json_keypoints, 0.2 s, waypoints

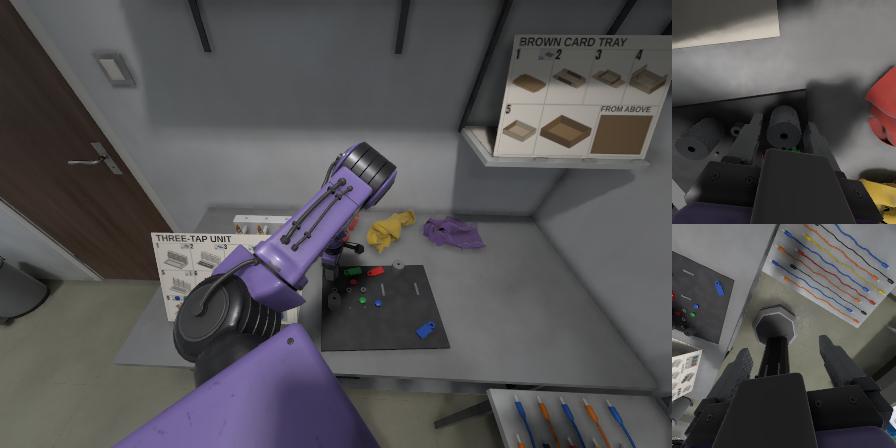R 392 -161 492, 0 0 -100, 0 -100 0, 94. L 389 471 43, -1 0 -100, 81 58 -1, 59. Base. Head 53 45. Camera 99 65 782, 42 56 -71, 80 -60 0
{"right": {"points": [392.3, -161.6, 612.4, 392.3, -104.4, 492.4, 392.5, -218.4, 492.3]}, "left": {"points": [389.8, 470.5, 163.1, 421.0, 493.4, 42.9, 357.0, 447.7, 43.3]}, "base": [0.0, 0.0, 0.000], "head": [0.928, 0.791]}

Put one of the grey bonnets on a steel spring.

{"right": {"points": [391.9, -161.8, 612.4, 392.0, -104.6, 492.5, 392.2, -218.6, 492.3]}, "left": {"points": [389.7, 470.5, 157.1, 421.3, 493.6, 37.0, 357.2, 448.0, 37.1]}, "base": [0.1, -0.1, 0.000]}
